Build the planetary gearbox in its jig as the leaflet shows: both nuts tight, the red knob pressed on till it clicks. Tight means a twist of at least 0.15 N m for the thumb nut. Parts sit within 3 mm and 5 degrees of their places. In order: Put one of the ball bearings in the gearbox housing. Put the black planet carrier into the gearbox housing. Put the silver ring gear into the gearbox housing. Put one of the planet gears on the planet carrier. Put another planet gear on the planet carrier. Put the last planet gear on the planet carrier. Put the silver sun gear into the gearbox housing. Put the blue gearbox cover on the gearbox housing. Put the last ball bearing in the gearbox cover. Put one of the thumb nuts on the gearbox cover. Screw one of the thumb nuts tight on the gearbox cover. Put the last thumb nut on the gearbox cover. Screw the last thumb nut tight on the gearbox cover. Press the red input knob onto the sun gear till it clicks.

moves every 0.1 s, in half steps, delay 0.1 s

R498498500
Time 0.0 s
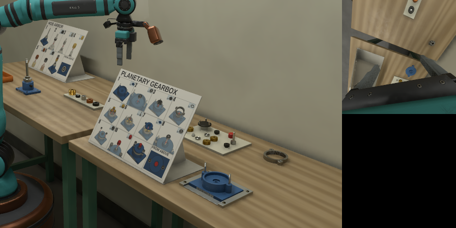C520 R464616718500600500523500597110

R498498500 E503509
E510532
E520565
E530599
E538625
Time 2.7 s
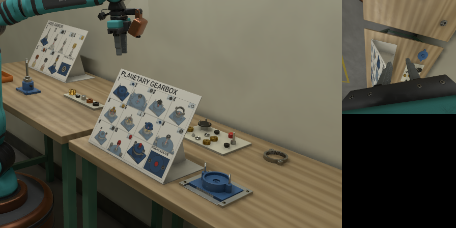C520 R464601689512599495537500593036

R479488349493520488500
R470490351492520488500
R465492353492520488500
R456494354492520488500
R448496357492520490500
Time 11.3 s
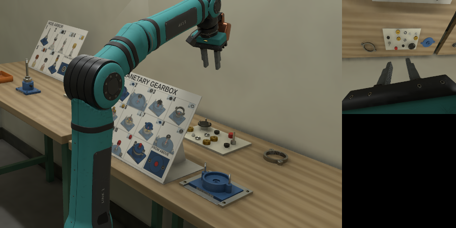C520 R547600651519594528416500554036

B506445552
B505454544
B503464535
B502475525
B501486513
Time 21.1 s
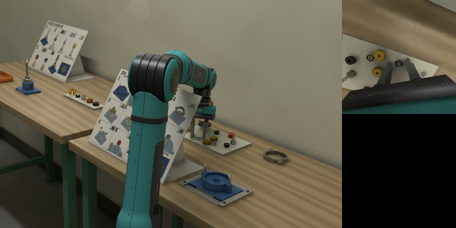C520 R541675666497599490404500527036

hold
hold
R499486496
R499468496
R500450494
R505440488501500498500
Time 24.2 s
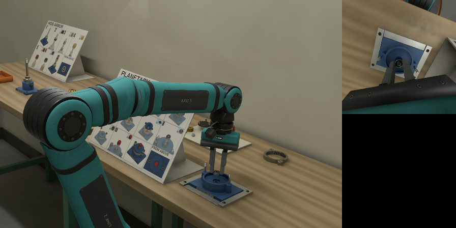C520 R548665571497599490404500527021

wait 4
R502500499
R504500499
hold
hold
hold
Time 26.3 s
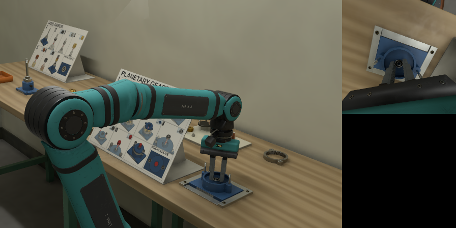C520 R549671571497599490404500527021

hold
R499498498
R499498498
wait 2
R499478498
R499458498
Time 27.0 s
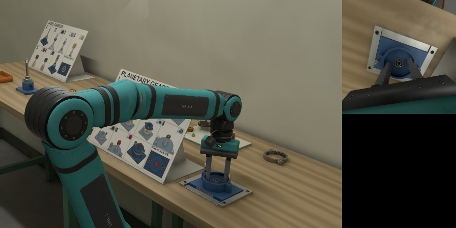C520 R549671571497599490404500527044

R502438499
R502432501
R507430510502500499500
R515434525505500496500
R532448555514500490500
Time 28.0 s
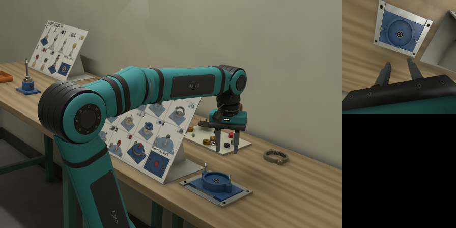C520 R558653589507600503404506527044

R543496648527498484500
R527498650524498489500
R509500650521498492500
R492502650518500497500
R477504647515500500500
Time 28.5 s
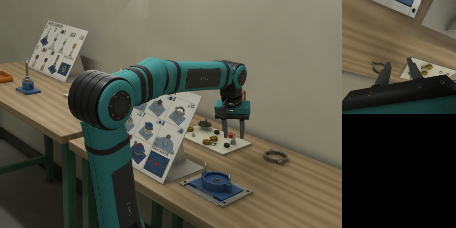C520 R567652619517596520405511528044

R466506646513500502500
R458506644509498503500
R454506646510498505500
R454506644508498506500
R455506643508498506500
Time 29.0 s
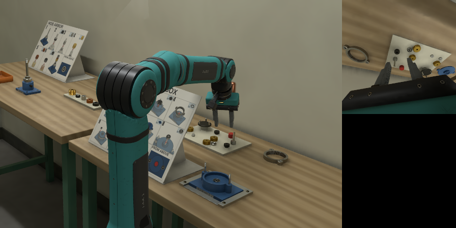C520 R561653648516595527405508529044

R455506643508498506500
R455506643508498506500
R454508641509500508500
R457512631508500506500
R468526597507500504500
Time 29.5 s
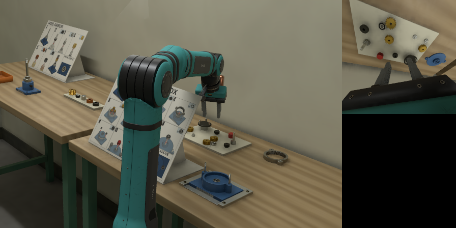C520 R552655677512594531404503528044

R479538556
R490532522
R495518506
hold
hold
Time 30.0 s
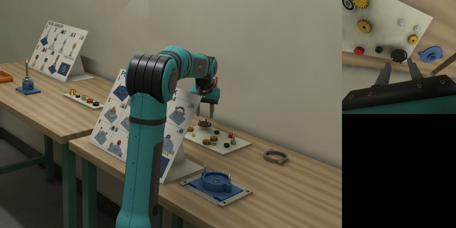C520 R548661690511593534404501528044

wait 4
R497496497
hold
hold
R498514499500502500514
R498530499500504500500
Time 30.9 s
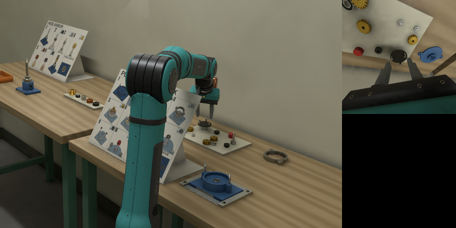C520 R548661690510593534404500528044

R498538499
R499532498
R499518498
hold
hold
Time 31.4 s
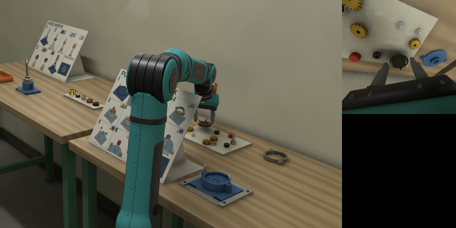C520 R548667690511593534404500530058

R499498496
hold
hold
R497498499500500500478
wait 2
R499496498
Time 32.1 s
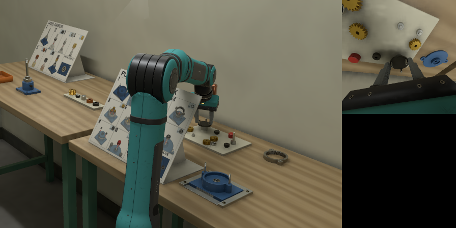C520 R548668690511593534405500530044

R499484498
R499462498
R499438496
R499420496
R502414485
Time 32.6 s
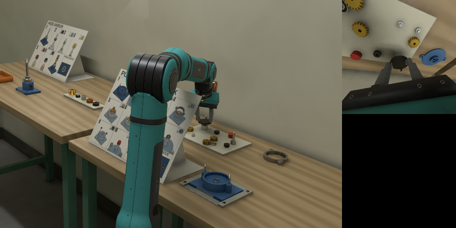C520 R548664690511594534405500530044

R506418467
R514432437
R522454403
R530470375
R533482362
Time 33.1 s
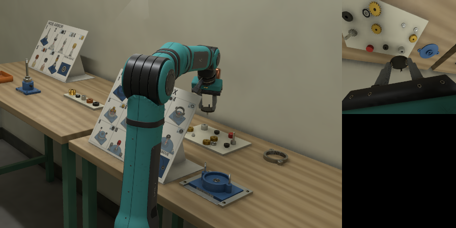C520 R550649682511593534404500530044

R533484358
R533486358
R535488357
R535488357
R531488356
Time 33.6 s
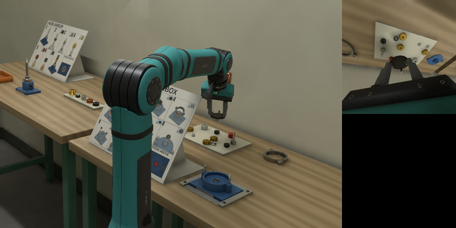C520 R557647654511593534404500530044

R527488356
R518490354
R511492354
R501494353
R490494352
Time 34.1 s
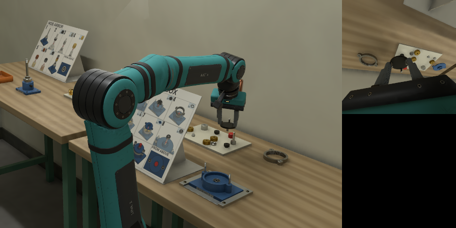C520 R562645626511593534404500529044

R478496354
R468500355
R458502358
R453502362
R451504362
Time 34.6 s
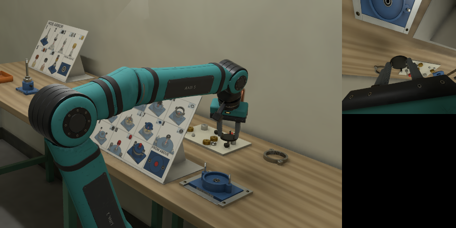C520 R558645597511593535404500530044

R450506367
R456516384
R467530412
R478546444
R492554469
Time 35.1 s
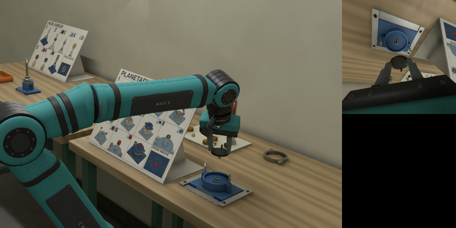C520 R549647572511593535404500530044

R498560486
R502560493
R501548497
hold
R502512499
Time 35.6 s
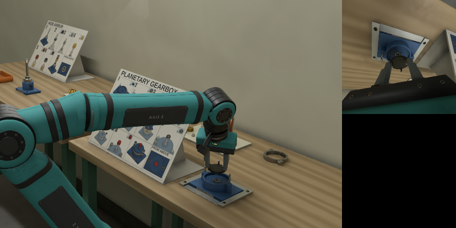C520 R547659568511593534405500530044

hold
hold
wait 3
R504498499
hold
hold
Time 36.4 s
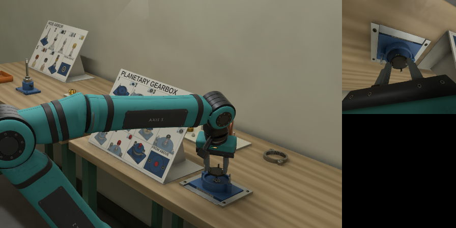C520 R548661568511593534405501530044

R504506501
R504510501
R504514499
R504514499
R502518499
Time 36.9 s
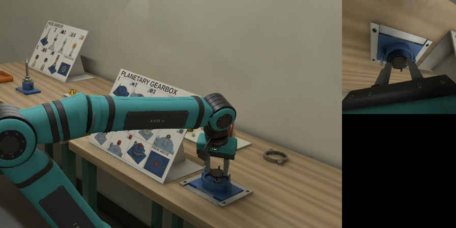C520 R548663568511593534404501530044

R502522499
R502524499
R502520499
R502512499
R502506499
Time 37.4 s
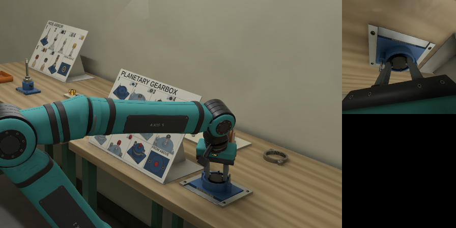C520 R548667568511593534404500530044

hold
hold
R502502499500500500510
R502502499500500500508
hold
hold
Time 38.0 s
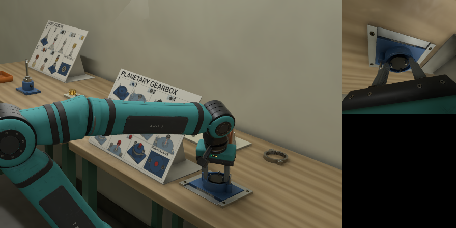C520 R548667568511593534404501530052

R502488499
R501470497
R501454497
R502444499
R502452499
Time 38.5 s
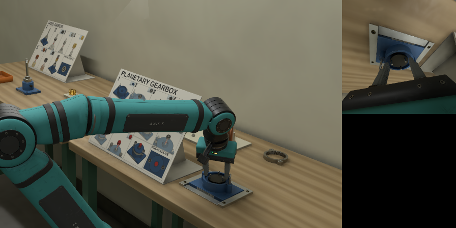C520 R548664568511593534404501530052

R502468499
hold
hold
hold
hold
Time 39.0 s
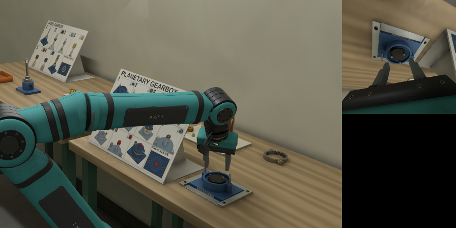C520 R548658568511593534404501530052

R505482503501500502540
R514466512501502502540
R539464538499508503540
R565474566497516503531
R585484586497520503500
R596490598497522503500
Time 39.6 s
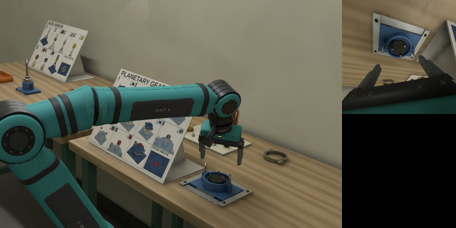C520 R552653573511594533406500533104

R596492600496522501500
R597492602496524502500
R598494603496524502500
R597496601498524501500
R597502602498524501500
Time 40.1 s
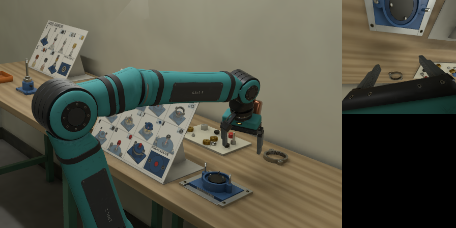C520 R572652593514595528412499548104

R597508601498524501500
R595518601498524501500
R594526598498522501500
R591532597498522501500
R591536596500522500500
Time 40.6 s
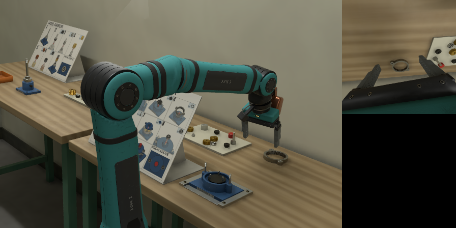C520 R591654614517596523421499562104

R587538592500522500500
R579540582499520499500
R555546558499514499500
R531548534
R512536511
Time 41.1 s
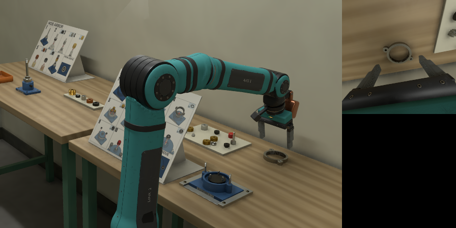C520 R608662632520596519431500572104

hold
hold
hold
R499498499
hold
hold
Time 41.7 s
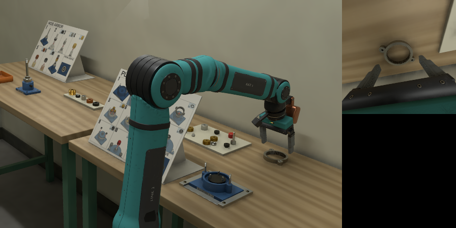C520 R610667634520596519432500573104

hold
R496496496
hold
hold
R497496497
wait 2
R499512499
R499530499
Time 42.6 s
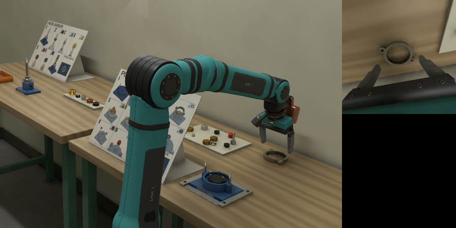C520 R609667633520596519432500573104

R499544499
R499546499
R499538499
R499530499
R499516499
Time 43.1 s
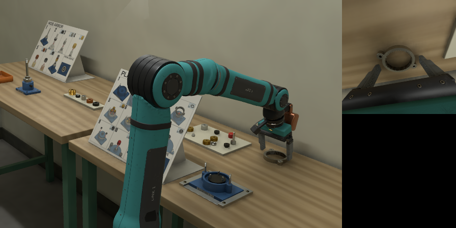C520 R609675634520596519432500573104

hold
hold
hold
R500498497500500500475
hold
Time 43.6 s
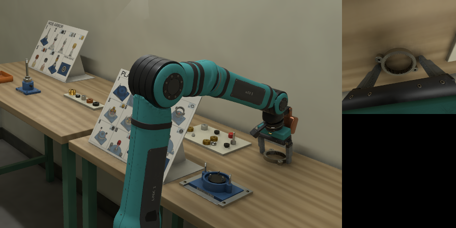C520 R609677634520596519432500573104

hold
R499498499
R499496499
R499480499
R497462497
R493444490
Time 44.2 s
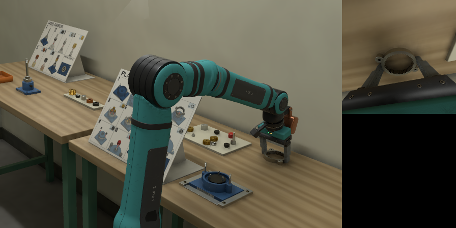C520 R609676634520596518432500573087

R484436482500496500500
R463430460500490500500
R441430440500482500500
R424428421500476500500
R416428412499474501500
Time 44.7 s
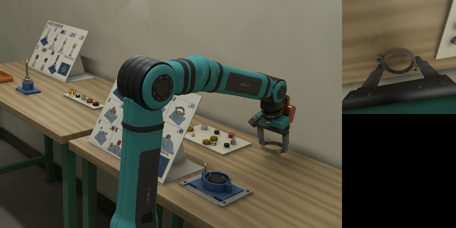C520 R603664627519596520427500569087

R413432408499474501500
R410438406498472501500
R408450402498472501500
R404462399500470503500
R402478397499470503500
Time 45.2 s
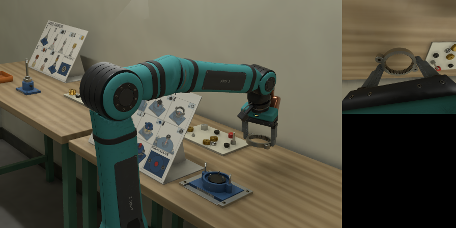C520 R586652609515596522416500554087

R400490397501470502500
R400496397500470500500
R399498396500470500500
R401500395500470500500
R401502397502470499500
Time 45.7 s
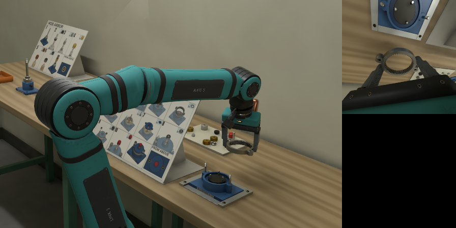C520 R566651589509596525406500535087

R409506403502472499500
R420512414500474500500
R443524440
R468536466498490500500
R489530486
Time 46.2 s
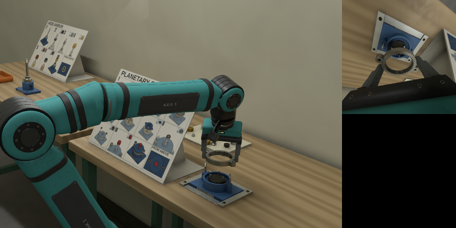C520 R549653572505596527402500518087

hold
R502504498
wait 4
R504500499
hold
hold
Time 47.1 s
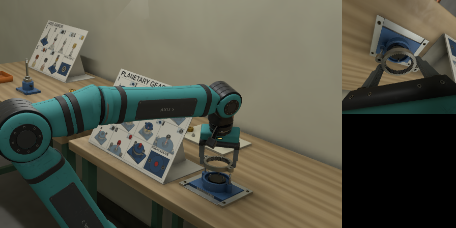C520 R549657571505596527401501517087

hold
hold
R502504498
R502508498
R502512498
R502512500
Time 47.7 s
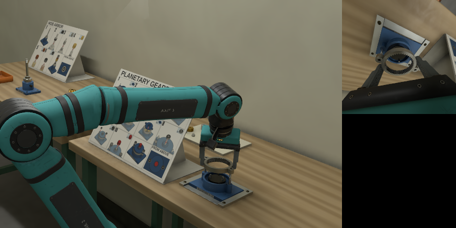C520 R549658571505596527401500517087

R502518500
R502526500
R502534498
R502536498
R502530498
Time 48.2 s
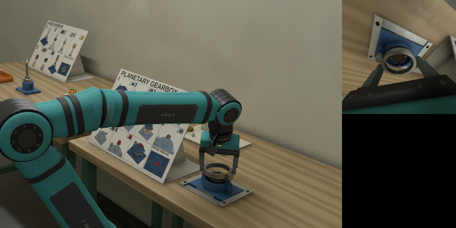C520 R549663571505596527401500517087

R502522500
R502512498
hold
R502500498
hold
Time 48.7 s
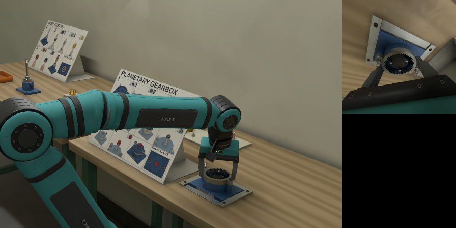C520 R549667571505596527401500517087

hold
R502502500500500500511
hold
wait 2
R502488498
R502470498
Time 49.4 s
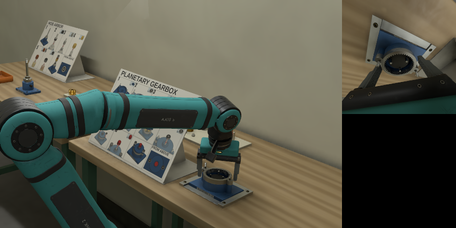C520 R549668571505596527401500517098

R502452498
R500444500
R500452500
R500470500
hold
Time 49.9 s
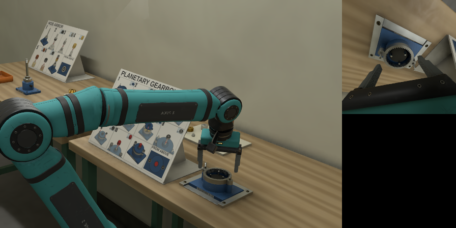C520 R549660571505596527401500517098

hold
hold
R505480503500500500460
R511464514500500498460
R529462548499500496460
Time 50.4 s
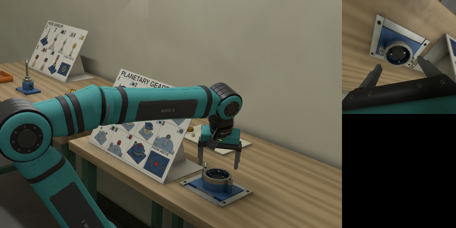C520 R549658571505596527401500517086

R549474583499502492478
R564486613496502489500
R571492626496502487500
R567494632496502487500
R559496636496502489500
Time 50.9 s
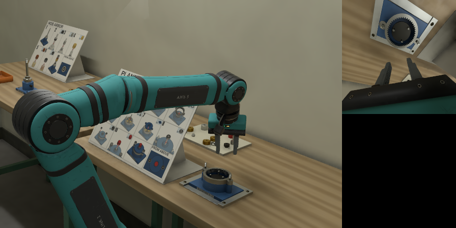C520 R558652587511596524402506518042

R546498638495502493500
R533500640493500495500
R517502641492500500500
R503504642489500504500
R488508641487500508500
